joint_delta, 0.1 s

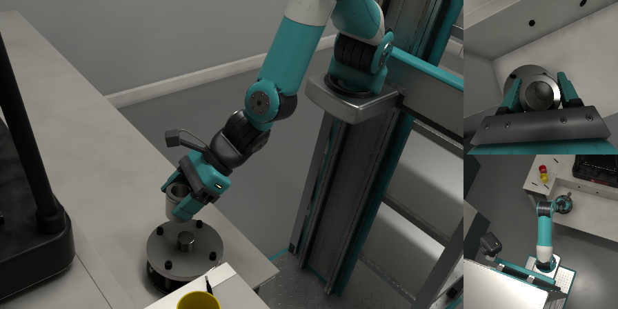R joints -13 45 117 20 -21 -151, 750 -68 149, 66 -18 -73, -26 -97 0, 56. Torso joints 706. Camera 1125 462 767, -55 -58 -61, -78 62 11

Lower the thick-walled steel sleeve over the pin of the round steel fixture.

R466520466500515498490
